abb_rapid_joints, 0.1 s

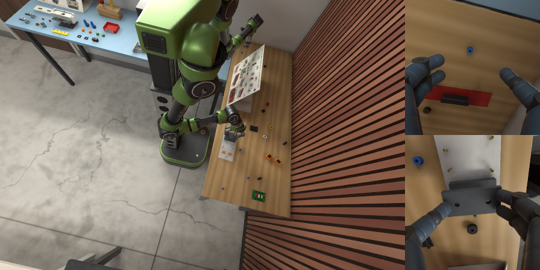R joints -26 -27 128 -21 -67 -148, 339 -132 76, 0 0 -100, -100 7 0, 59, tips 0 -37 145, 12 39 147, -12 39 147. L joints 61 21 83 -24 -71 -143, 322 736 103, 0 0 -100, -11 99 0, 72, tips 0 45 145, 12 -44 147, -12 -44 147. Torso joints 699. Base. Camera 133 -630 1069, 1 41 -91, 97 21 11
T_ROB_R: MoveAbsJ [-26.4,-26.5,127.9,-20.7,-66.8,-147.7], vmax, fine, tool0;
T_ROB_R: g_MoveTo 58.9;
T_ROB_R: Set_thumb [0.0,-37.0,145.3];
T_ROB_R: Set_index [11.5,38.9,146.9];
T_ROB_R: Set_middle [-11.5,39.0,146.9];
T_ROB_L: MoveAbsJ [60.7,20.6,83.1,-23.6,-70.8,-143.0], vmax, fine, tool0;
T_ROB_L: g_MoveTo 71.6;
T_ROB_L: Set_thumb [0.0,45.0,145.3];
T_ROB_L: Set_index [11.5,-43.8,146.5];
T_ROB_L: Set_middle [-11.5,-43.6,146.6];
Set_torso [698.8];
Set_base [0.0,0.0,0.0];

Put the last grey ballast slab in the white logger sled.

T_ROB_R: MoveAbsJ [-26.7,-26.7,128.2,-20.4,-66.7,-147.7], vmax, fine, tool0;
T_ROB_R: g_MoveTo 44.2;
T_ROB_R: Set_thumb [0.0,-18.4,141.6];
T_ROB_R: Set_index [11.5,23.7,144.7];
T_ROB_R: Set_middle [-11.5,23.9,144.8];
T_ROB_L: g_MoveTo 71.2;
T_ROB_L: Set_thumb [0.0,44.8,145.2];
T_ROB_L: Set_index [11.5,-44.2,146.3];
Set_base [0.1,-0.2,0.0];
